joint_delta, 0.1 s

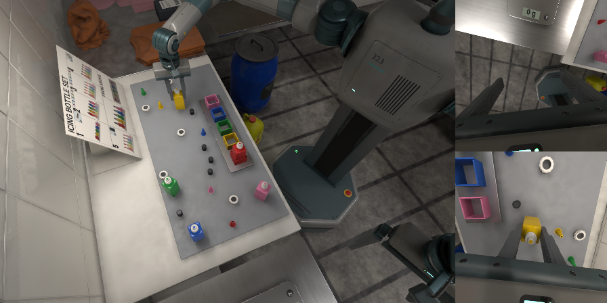R joints 76 84 -84 102 -93 82 -42, 477 -594 83, 0 0 -100, 86 -51 0, 39. L joints 89 46 -64 110 -82 114 -115, 551 261 297, 0 0 -100, 0 -100 0, 128. Torso joints 710. Base. Camera 826 55 876, -35 -35 -87, -73 69 2

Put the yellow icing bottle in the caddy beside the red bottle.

R526502525526512550520492 L500501500500500500500500 B500500500
